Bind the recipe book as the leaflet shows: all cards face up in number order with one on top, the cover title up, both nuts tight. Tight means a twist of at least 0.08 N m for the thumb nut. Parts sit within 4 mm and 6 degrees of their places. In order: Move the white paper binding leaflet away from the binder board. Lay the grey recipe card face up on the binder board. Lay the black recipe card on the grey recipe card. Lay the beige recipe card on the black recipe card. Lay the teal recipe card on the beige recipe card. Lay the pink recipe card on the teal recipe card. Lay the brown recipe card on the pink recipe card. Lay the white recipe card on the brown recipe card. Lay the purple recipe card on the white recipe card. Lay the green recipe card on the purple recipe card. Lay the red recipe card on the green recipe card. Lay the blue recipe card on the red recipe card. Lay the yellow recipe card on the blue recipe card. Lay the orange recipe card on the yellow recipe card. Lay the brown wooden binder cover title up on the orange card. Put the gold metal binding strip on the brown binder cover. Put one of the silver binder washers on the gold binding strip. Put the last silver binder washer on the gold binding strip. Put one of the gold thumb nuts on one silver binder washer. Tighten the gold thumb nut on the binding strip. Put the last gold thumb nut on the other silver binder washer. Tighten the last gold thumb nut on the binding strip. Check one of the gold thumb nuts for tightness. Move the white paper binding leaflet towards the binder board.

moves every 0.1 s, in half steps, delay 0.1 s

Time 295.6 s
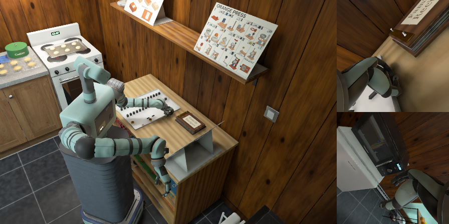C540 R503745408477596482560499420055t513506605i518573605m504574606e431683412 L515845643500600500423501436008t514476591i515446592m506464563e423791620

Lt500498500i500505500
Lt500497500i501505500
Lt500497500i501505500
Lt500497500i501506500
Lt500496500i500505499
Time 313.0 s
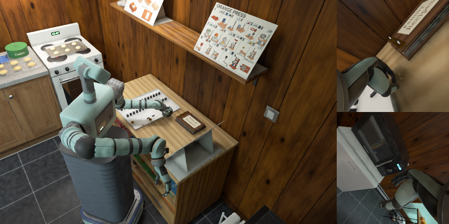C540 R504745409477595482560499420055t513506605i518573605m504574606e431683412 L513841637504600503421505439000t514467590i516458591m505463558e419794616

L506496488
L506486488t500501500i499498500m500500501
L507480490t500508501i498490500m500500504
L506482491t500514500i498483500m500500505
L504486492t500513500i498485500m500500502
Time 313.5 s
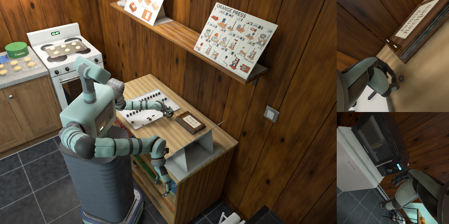C540 R504745409477595482560499420055t513506605i518573605m504574606e431683412 L515840634504600503421505439000t514468590i516455591m505463558e421795615

Lm500500502
L499494498m500500502
hold
hold
hold
hold
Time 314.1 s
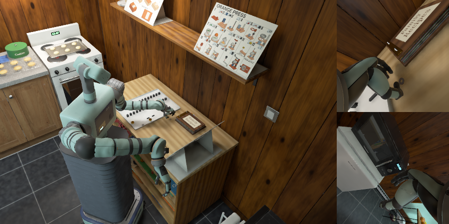C540 R503745409477595482560499420055t513506605i518573605m504574606e431683412 L516838633504600503421505439016t514481590i514441592m505463562e421795615

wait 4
L499504498
L499512498
L499518498
L498520501e502498503
L498516501
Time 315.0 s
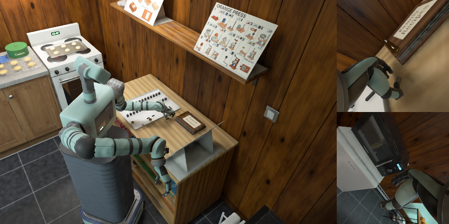C540 R503745409477596482560499420055t513506605i518573605m504574606e431683412 L516842633504600503421505439017t514481590i514441592m505463562e421795614

L497510500
hold
L497498500
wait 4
L498498501
L498500501
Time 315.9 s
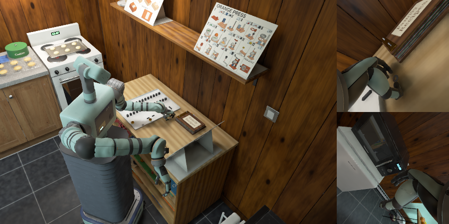C540 R503745409477595482560499420055t513506605i518573605m504574606e431683412 L516844633504600503421505439017t514481590i514441592m505463562e422795614

L497500500
L497500500t500495500i500505500
hold
hold
Li500505500
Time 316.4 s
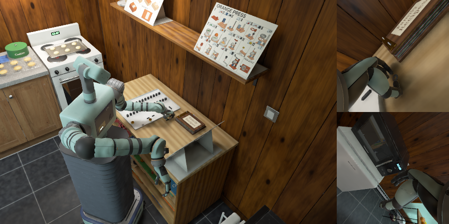C540 R503745408477596482560499420055t513506605i518573605m504574606e431683412 L516845633504600503421505439011t514478590i514444592m505463562e422795614

Li501505500
Lt501498500i501505500
Lt501497500i501505500
Lt500497500i500505500
Lt500497500i500505500
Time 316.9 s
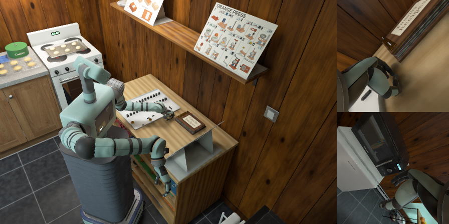C540 R503745409477596482560499420055t513506605i518573605m504574606e431683412 L516845633504600503421505439006t515475590i515450592m505463562e422795614

Lt500500499i500502499m500500499
Lm500500498
hold
Li500501499m500500498
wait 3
L499496498
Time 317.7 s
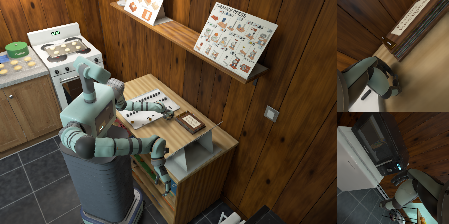C540 R503745409477596482560499420055t513506605i518573605m504574606e431683412 L516845633504600503421505439006t515475590i515450591m505463560e422795614

L499492498
L500490500
L498488501t500499500m500500499
L498490501
L502494503
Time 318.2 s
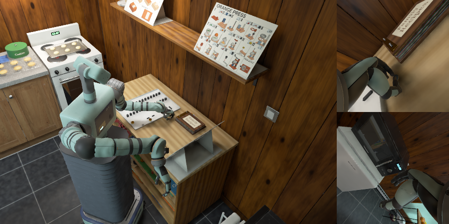C540 R504745409477595482560499420055t513506605i518573605m504574606e431683412 L516844633504600503421505439006t515475590i515450592m505463559e422795615

L506496505
L510498507
L513498510
L516496511
L517496512
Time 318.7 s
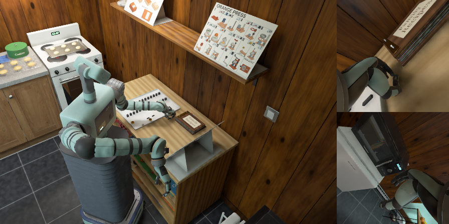C540 R504745409477595482560499420055t513506605i518573605m504574606e431683412 L519844635504600503421505439006t515475590i515450592m505463559e424795615

L517496512
L515496513
L517496512
L516496511
L516496511
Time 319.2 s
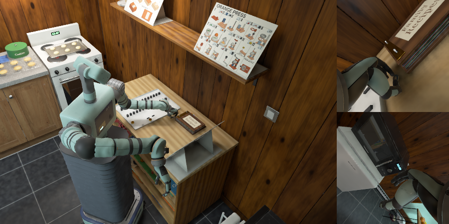C540 R503745409477595482560499420055t513506605i518573605m504574606e431683412 L524844639504600503421505439006t515475590i515450592m505463559e430793617

L513496510
L509496508
L506496505
L505496504
hold
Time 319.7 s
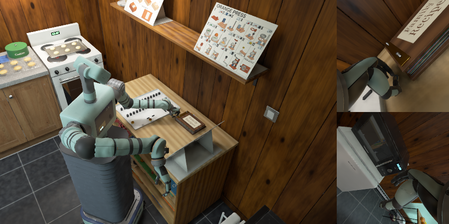C540 R504745409477595482560499420055t513506605i518573605m504574606e431683412 L528844641504600503421505439006t515475590i515450592m505463559e434792618

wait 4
L497494500
L500488500
L503482500
L504478502
L504474502
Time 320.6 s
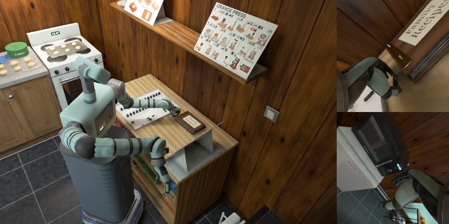C540 R504745409477595482560499420055t513506605i518573605m504574606e431683412 L529842641504600503421505439006t515475590i515450592m505463559e434792618

L506470501
L508468501
L507470502
L507470502
L510470503
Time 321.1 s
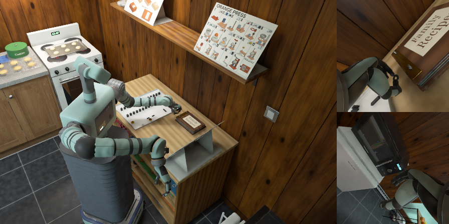C540 R504745409477595482560499420055t513506605i518573605m504574606e431683412 L531835642504600503421505439006t515475590i515450592m505463559e436791620

L511474502
L516478501
L520484500
L523486500
L526490501
